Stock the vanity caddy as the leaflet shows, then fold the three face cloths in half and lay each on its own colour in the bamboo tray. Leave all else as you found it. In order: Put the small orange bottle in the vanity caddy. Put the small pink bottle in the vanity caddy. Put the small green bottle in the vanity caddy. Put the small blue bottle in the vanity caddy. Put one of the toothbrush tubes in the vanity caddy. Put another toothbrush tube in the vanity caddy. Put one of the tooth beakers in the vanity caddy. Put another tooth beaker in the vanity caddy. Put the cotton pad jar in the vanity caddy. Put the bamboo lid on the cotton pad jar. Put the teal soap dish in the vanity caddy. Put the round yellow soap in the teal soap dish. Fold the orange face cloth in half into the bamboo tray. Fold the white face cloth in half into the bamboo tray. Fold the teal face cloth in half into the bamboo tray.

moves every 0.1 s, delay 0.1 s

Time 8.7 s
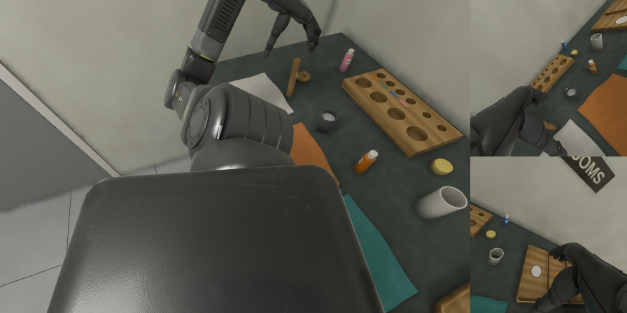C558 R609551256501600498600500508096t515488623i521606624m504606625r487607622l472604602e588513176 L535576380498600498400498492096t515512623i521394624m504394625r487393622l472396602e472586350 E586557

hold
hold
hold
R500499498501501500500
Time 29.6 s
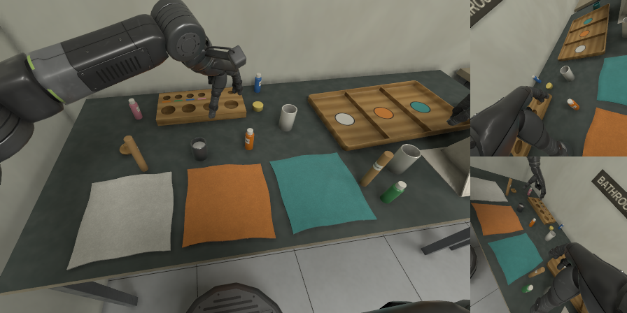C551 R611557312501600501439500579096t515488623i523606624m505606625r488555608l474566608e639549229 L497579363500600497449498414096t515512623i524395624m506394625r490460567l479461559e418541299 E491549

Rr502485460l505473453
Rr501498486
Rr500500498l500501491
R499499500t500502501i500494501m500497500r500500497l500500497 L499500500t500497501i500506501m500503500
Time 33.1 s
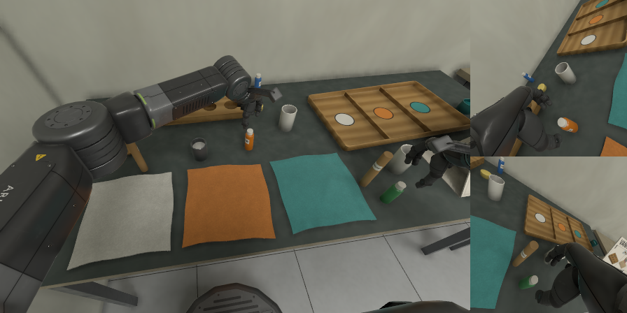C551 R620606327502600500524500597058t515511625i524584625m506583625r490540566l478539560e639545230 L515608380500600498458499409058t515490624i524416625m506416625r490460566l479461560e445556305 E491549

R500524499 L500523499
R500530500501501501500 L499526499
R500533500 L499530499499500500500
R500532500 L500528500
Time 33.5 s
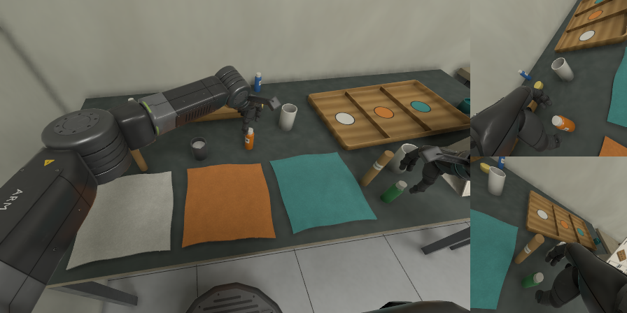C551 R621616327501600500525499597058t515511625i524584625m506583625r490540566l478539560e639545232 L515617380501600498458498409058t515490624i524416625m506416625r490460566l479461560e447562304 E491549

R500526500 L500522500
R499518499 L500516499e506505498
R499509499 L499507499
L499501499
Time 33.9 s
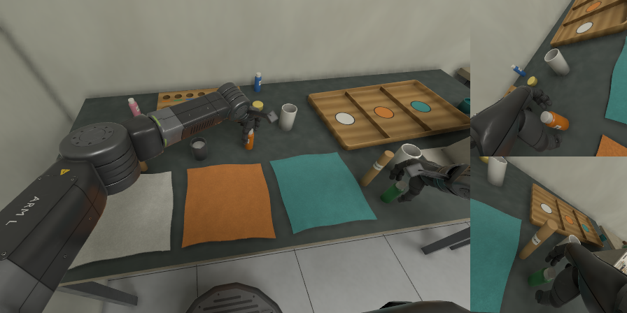C551 R621627327501600500525499597058t515511625i524584625m506583625r490540566l478539560e640546236 L516626380500600497458498409058t515490624i524416625m506416625r490460566l479461560e449565303 E491549

R499499499
hold
hold
hold
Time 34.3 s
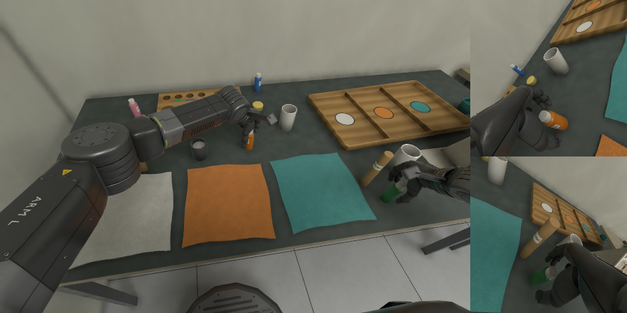C551 R621627327501600501525499597058t515511625i524584625m506583625r490540566l478539560e640546236 L516626380500600497458498409058t515490624i524416625m506416625r490460566l479461560e449565303 E491549

Rt500505500i500495500m500495500 Lt500495500i500505500m500505500
hold
Ri500495500m500495500 Lt500495500i500505500m500505500
Rt500504500i500495500m500495500 Lt500496500i500505500m500505500
Rt500504500i500495500m500495500 Lt500496500i500505500m500505500
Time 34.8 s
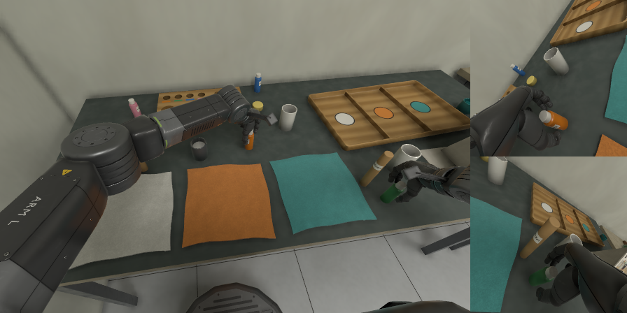C551 R621627327501600501525499597047t515516625i524578625m506577625r490540566l478539560e640546236 L516626380500600497458498409047t515485624i524422625m506422625r490460566l479461560e449565303 E491549

Rt500504500i500495500m500495500 Lt500496500i500505500m500505500
Rt500504500i500495500m500495500 Lt500496500i500505500m500505500
Rt500505500i500495500m500495500 Lt500496500i500505500m500505500
Ri500495500m500495500 Lt500496500i500505500m500505500
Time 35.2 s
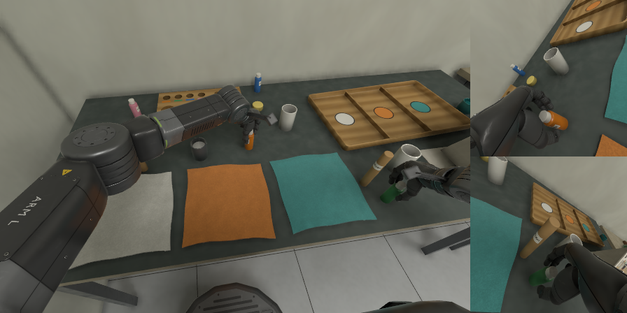C551 R621627327501600501525499597035t515520625i524571625m506571625r490540566l478539560e640546236 L516626380500600497458498409036t515480624i524429625m506429625r490460566l479461560e449565303 E491549

Rt500505500i500495500m500495500 Lt500496500i500505500m500505500
Rt499505500i500495500m500495500 Lt500496500i500505500m500505500
Rt499505500i500495500m500495500 Lt500495500i500505500m500505500
Rt500505500i500495500m500495500 Lt499495500i500505500m500505500
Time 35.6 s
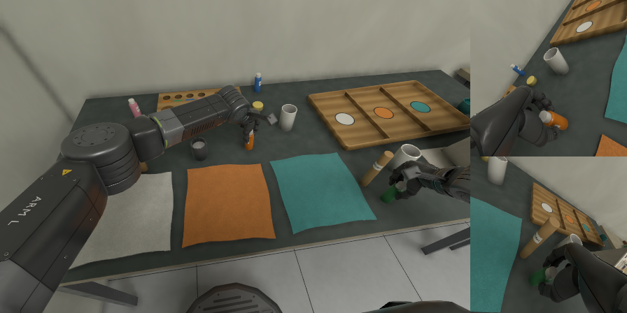C551 R621627327501600501525499597025t515525625i524566626m506565625r490540566l478539560e640546236 L516626380500600497458498409026t516476625i524435626m506435625r490460566l479461560e449565303 E491549

Rt500501500i500500499m500495500 Lt499500500i500501500m500502500
Rt501509498i499496499m500497499l501500499 Lt500492498i499504499m500503499l500500499
Rt501517495i499493498m500495497r500500497l501500497 Lt502484496i499507498m500506497r500500497l500500497
Rt502520494i499491498m500494496 Lt502481495i499508498m500507497l501500497
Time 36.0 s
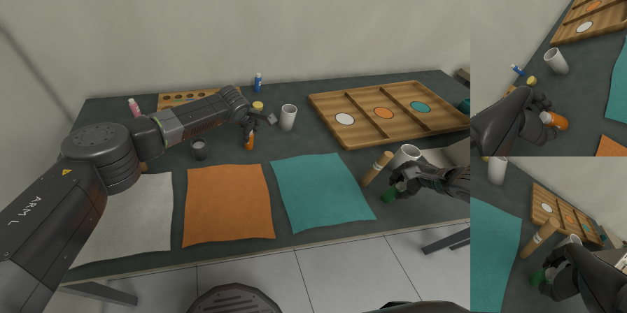C551 R621627327501600501525499597023t515527625i524566626m506564626r490540565l479539559e640546236 L516626380500600497458498409023t515474624i524436626m506436625r490460565l479461559e449565303 E491549

Rt501515496i499492498m500494497r500500497 Lt502483495i499508497r500500497
Rm500493497r500500497l501501497 Lt502482495i498510497m500509497r500500497l501499497
R499496499i498491497r500500497 L500494499
R499492499t501515496r500500497 L500484499r500500497
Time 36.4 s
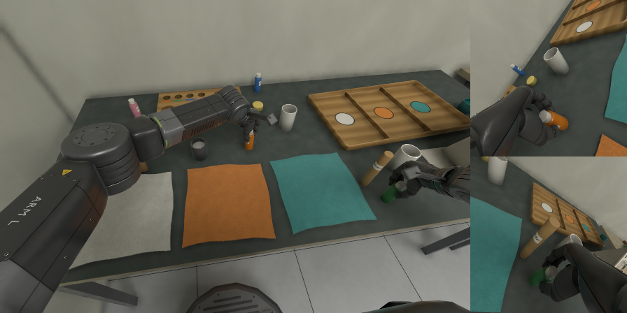C551 R621627327501600501525499597022t515528624i524566626m506564625r490540561l479540555e640546236 L516626380500600497458498409022t515473624i524436625m506436625r490460561l479460555e449565303 E491549

R499487499r500500497l500500498 L500471499r500500497l500500498
R499482499t502516495l500500498e499501493 L498462500500499500500
R499478499m500492497r500501497l500500498e499502491 L490459501500497500500r500499498l500500498
R499477500t502517495i499490497l500501498 L478461502500495500500
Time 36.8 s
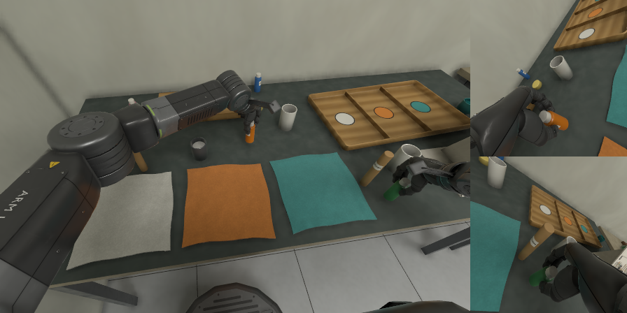C551 R621620327501600501525499597022t515528624i524565625m506564625r491540558l479540553e639546233 L515612380500600497459498409022t515473624i524436626m506436625r490460558l479460553e446558304 E491549

R499478500 L466469504500493500500
R499479500r499501499 L459482505500493500500r499499499l500499499
R499478500t502518495l500501499 L456491507500492500500e472493497
R499478500r499502499 L455497507500492500500e474495496
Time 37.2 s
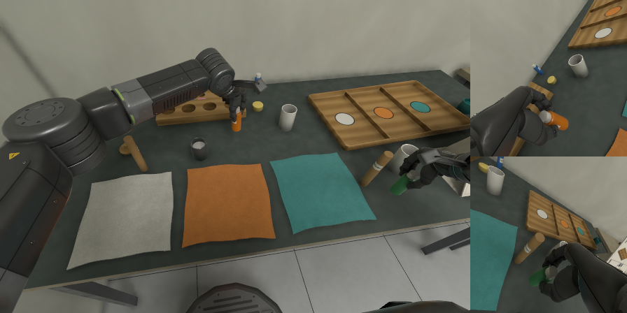C551 R621612327501600501525499597022t515527624i525565625m506564625r490541557l479541551e639545230 L499604382501600498469498405022t515473624i524436626m506436625r490459557l478459552e434554304 E491549

R499478499i498490497m499491496 L455499507500492500500r500499499l500499499e475498495
R500478499t502519494 L455500506500492500500e475500494
R499478499i498489497 L455501506500492500500e477500494
R499478500t502520494 L456499507500493500500
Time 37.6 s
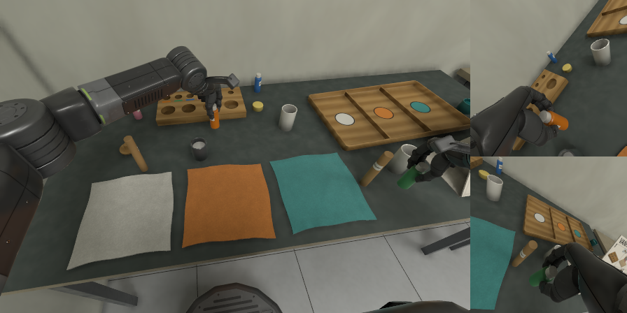C551 R621603327501600501525499597022t515528624i524565625m505563625r490543556l478542551e639545229 L481604385501600498480498402022t515473624i524436626m506436625r490458556l478458551e424553301 E491549

R499478500 L456498507500493500500
R499478499 L454499507500493500500
R498477500 L455498507500493500500
R498477500 L455499508500493500500
